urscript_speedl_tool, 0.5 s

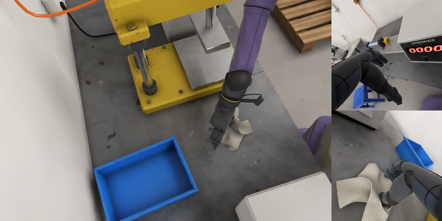R 101 850 355, 3 100 7, -57 7 -82, 45, tips 16 13 105, 26 74 105, 7 74 105. L 460 642 51, 3 100 7, 48 -8 88, 83, tips 17 11 104, 26 -92 107, 7 -92 107. Camera 868, -10 89 45, 99 11 0

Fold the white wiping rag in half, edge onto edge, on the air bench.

speedl(in_tool([0.000, -0.006, 0.000, -0.04, 0.00, 0.00]), a=5) # right
rq_move(15) # right
set_thumb([0.000, -0.024, 0.000]) # right
set_index([0.000, 0.025, -0.002]) # right
set_middle([0.000, 0.025, -0.002]) # right
speedl(in_tool([0.000, 0.000, 0.000, 0.00, 0.00, 0.00]), a=5) # left
rq_move(0) # left
set_thumb([0.000, 0.000, 0.000]) # left
set_index([0.000, 0.000, 0.000]) # left
set_middle([0.000, 0.000, 0.000]) # left
